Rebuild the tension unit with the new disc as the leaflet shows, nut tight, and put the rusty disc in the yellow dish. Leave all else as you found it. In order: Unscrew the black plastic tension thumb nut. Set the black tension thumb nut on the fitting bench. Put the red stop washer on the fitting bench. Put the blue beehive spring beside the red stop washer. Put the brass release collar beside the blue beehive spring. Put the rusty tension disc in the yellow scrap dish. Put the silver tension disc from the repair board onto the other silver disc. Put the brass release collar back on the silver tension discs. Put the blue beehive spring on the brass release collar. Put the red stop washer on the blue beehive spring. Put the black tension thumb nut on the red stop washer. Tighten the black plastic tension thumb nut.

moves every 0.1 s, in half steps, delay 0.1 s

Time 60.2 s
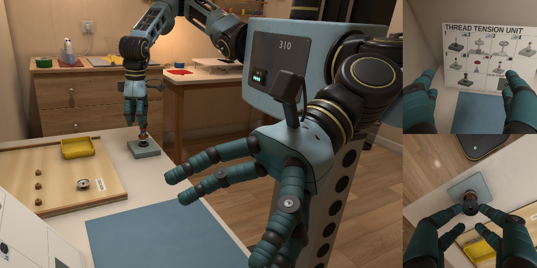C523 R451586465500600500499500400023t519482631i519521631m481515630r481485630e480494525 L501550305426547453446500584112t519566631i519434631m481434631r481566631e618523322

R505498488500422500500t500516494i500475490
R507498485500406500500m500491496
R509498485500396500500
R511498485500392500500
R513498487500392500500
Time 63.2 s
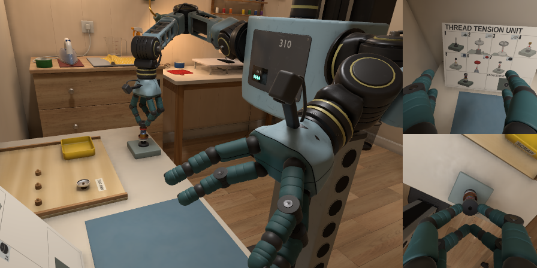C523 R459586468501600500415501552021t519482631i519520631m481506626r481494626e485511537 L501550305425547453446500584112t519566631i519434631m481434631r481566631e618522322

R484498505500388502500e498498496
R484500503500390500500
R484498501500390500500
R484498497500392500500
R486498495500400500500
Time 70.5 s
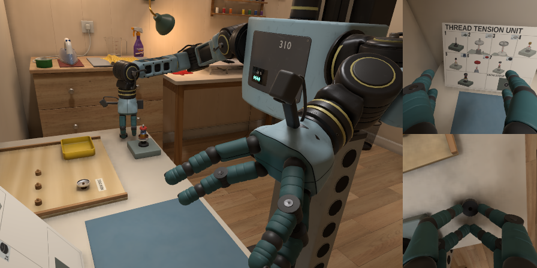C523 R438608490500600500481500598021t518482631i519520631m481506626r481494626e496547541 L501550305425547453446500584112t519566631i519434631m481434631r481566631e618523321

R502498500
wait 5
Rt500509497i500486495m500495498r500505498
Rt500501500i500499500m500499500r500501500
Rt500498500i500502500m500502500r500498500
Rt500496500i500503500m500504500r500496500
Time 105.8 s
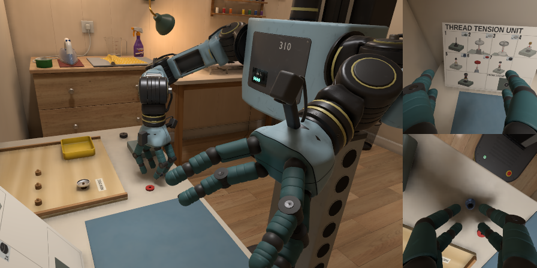C523 R470605424500600500584500445028t519478631i519522631m481522631r481478631e467554500 L501550304425547453446500584112t519566631i519434631m481434631r481566631e618523322

R499448510
R495442518
R488438531
R481440541
R477446550
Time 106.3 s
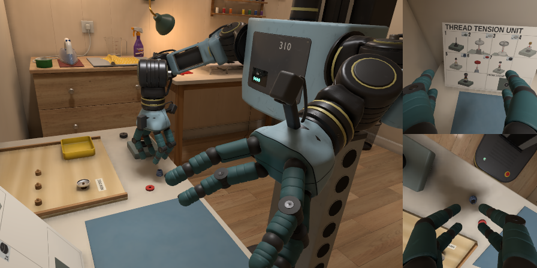C523 R469594427500600500584500445028t519478631i519522631m481522631r481478631e466551502 L501550304425547453446500584112t519566631i519434631m481434631r481566631e618523322

R474454558500500500500
R472460564
R469466570
R467472574
R465474579
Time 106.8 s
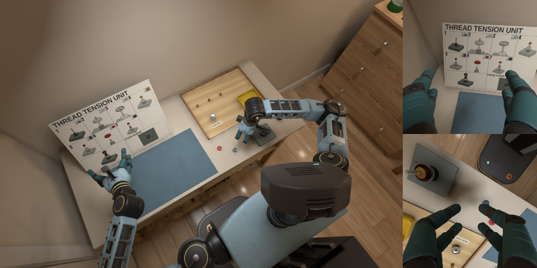C566 R550739363499600500452499413028t519478631i519522631m481522631r481478631e625698364 L420703315447547571580500560112t519566631i519434631m481434631r481566631e446677200

R576480540
R574484538
R570490534
R564496530
R558506526
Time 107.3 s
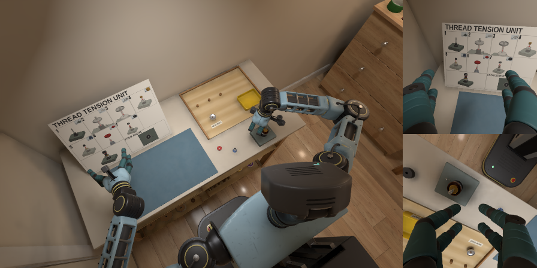C566 R564736371499600500451499413028t519478631i519522631m481522631r481478631e639691359 L420703315447547571580500560112t519566631i519434631m481434631r481566631e446677200

R548518520
R534528514
R520532506
R510532502
R504528500
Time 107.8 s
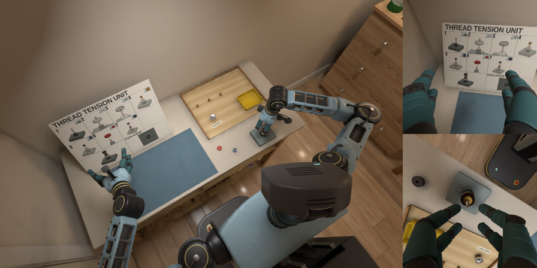C566 R572740374499600499452499413028t519478631i519522631m481522631r481478631e646688354 L420703315447547571580500560112t519566631i519434631m481434631r481566631e446677200

R500518500
R500510498
hold
hold
hold
R502510500502500500500i500499500m500499500r500501500
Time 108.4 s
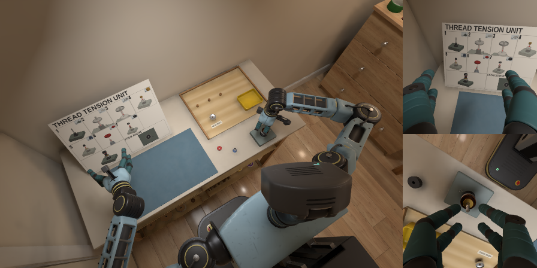C566 R572743374500600500451500413028t519478631i519522631m481522631r481478631e646689354 L420703315447547571580500560112t519566631i519434631m481434631r481566631e446677200

R504518502t500503499i500494498m500494498r500506498
R504522504t500502500i500498500m500499500r500501500
R502518504t500502500i500496499m500496499r500504499
Rt500498501i500501501m500501501r500499501
Rt500500501r500498501
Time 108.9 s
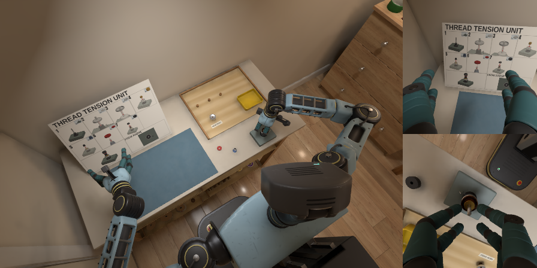C566 R572746375500600500451500413023t519480631i519519630m481519630r481481630e646689354 L420703315447547571580500560112t519566631i519434631m481434631r481566631e446677200

hold
Rt500501500i500501500m500501500
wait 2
R502502498
hold
R502504498500500498500
R502504498
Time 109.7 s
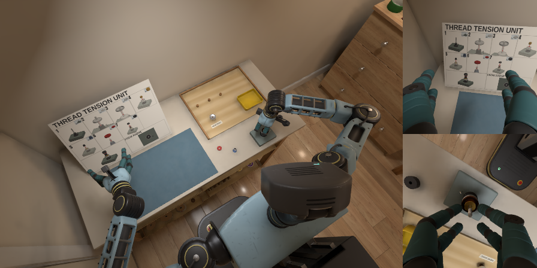C566 R572747375500600501451500413024t519480631i519520631m481520631r481480631e646690354 L420703315447547571580500560112t519566631i519434631m481434631r481566631e446677200

hold
R502502498
R502502498
hold
R502502500
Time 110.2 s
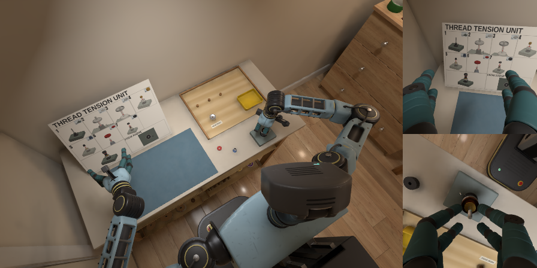C566 R572748375501600500451501413024t519480631i519520631m481520631r481480631e646690354 L420703315447547571580500560112t519566631i519434631m481434631r481566631e446677200

R502502500
hold
R500502498
R500504498
R500504498
